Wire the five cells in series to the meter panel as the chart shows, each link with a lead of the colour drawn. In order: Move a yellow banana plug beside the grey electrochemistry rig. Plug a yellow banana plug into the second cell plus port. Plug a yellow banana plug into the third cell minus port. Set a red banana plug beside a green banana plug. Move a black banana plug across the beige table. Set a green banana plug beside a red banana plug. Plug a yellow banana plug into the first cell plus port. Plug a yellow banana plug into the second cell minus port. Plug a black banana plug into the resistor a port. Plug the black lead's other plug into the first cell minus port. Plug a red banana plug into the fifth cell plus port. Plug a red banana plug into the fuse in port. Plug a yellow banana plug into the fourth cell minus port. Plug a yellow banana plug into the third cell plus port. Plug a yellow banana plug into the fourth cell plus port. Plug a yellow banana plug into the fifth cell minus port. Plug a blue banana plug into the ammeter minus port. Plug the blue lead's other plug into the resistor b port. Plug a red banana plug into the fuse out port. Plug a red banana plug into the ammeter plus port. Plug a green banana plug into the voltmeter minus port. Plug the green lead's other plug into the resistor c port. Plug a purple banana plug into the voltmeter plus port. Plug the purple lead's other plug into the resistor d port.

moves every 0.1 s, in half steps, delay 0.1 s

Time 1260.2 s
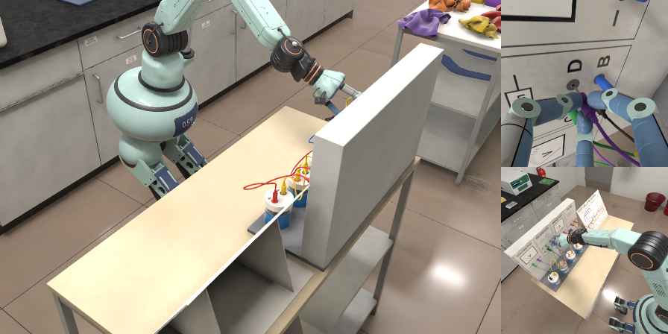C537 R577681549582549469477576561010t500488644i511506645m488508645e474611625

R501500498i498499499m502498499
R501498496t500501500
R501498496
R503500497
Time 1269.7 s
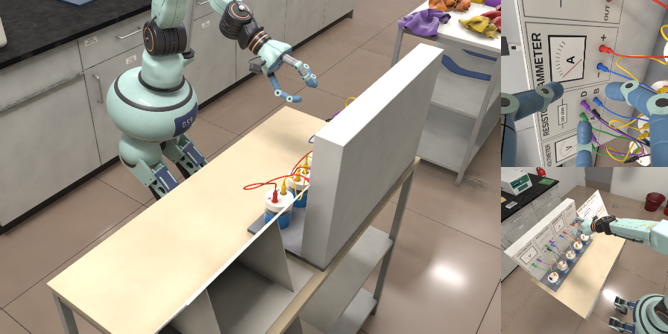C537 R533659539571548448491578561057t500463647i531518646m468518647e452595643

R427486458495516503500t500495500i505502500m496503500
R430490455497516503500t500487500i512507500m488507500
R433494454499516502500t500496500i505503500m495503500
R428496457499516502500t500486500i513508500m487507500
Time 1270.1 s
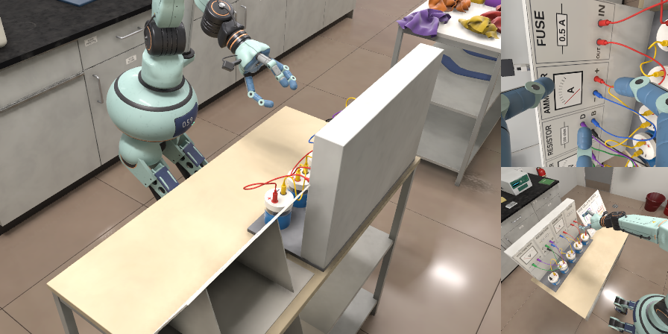C537 R517657529564548439497580560079t500452647i541524647m459524647e450594643

R423496459497516501500t500496500i504503500m496502500
R422496461497518503500t500485500i513507500m487507500
R424498462499518504500t500495500i505503500m495503500
R426498462499516502500t500485500i513507500m486508500
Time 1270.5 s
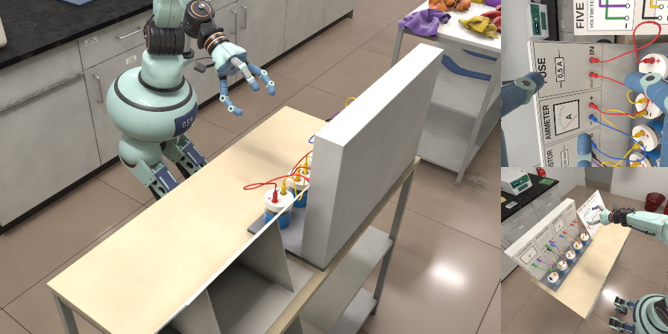C537 R501656520555548432503580559103t500440647i551530647m449529647e448594642

R426498460499516502500t500496500i504502500m496502500
R432500462497516501500t500485499i513507499m487507499
R442502465497514501500t500497499i503502499m497502499
R455502476499510502500t500487499i512507499m488507499
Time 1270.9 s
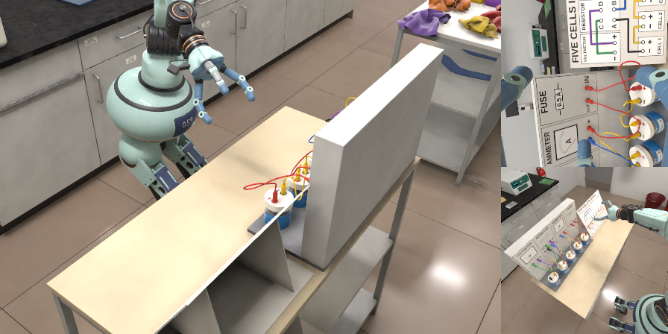C537 R486656512547548426509581558126t500428647i561535647m439535647e447595640

R469500486499508502500t500490500i510506500m490506500
R483500495i509505500
R494500498m497502500
Rt500499500
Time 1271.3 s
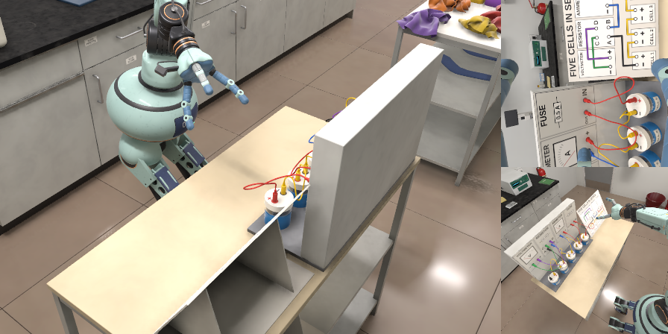C537 R481656510544548424510581557142t500418647i571541646m428541647e446595639

hold
hold
hold
hold
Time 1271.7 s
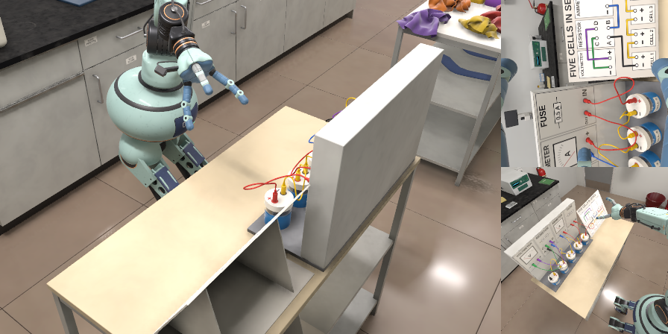C537 R481656510544548424510581557142t500418646i571541646m429541647e446595639

hold
hold
hold
hold
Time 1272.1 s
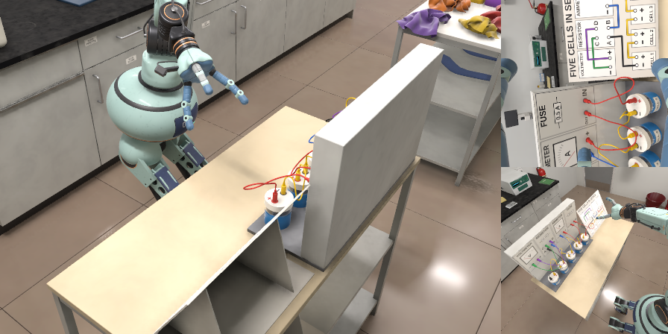C537 R481656510544548424510581557142t500418646i571541646m429541647e446595639

done
